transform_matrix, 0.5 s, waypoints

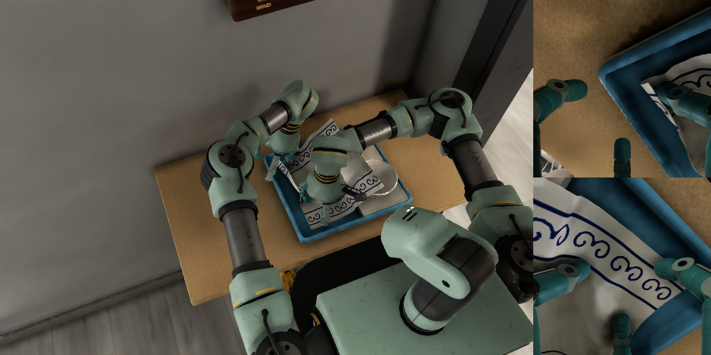R 406 -33 23, 0 1 -100, -18 98 1, 67, tips 0 -42 147, 36 21 147, -36 21 147. L 569 50 37, 0 34 -94, 0 -94 -34, 72, tips 0 43 146, 39 -22 147, -39 -22 146. Base. Camera -74 246 1006, 53 -15 -84, -35 -94 -5
right matrix: -0.984 -0.179 0.000 0.406 -0.179 0.984 0.006 -0.033 -0.001 0.006 -1.000 0.023; gripper: 0.067; thumb: 0.000 -0.042 0.147; index: 0.036 0.021 0.147; middle: -0.036 0.021 0.147
left matrix: 1.000 0.000 -0.003 0.569 0.001 -0.942 0.336 0.050 -0.002 -0.336 -0.942 0.037; gripper: 0.072; thumb: 0.000 0.043 0.146; index: 0.039 -0.022 0.147; middle: -0.039 -0.022 0.146
base: 0.000 0.000 0.000

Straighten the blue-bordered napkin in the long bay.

right matrix: -0.985 -0.172 0.001 0.406 -0.172 0.985 0.002 -0.034 -0.001 0.002 -1.000 0.017; gripper: 0.072; index: 0.038 0.023 0.148; middle: -0.039 0.020 0.148
left matrix: 1.000 0.005 -0.002 0.570 0.006 -0.944 0.330 0.050 0.000 -0.330 -0.944 0.035; gripper: 0.075; thumb: 0.000 0.048 0.147; middle: -0.039 -0.022 0.147
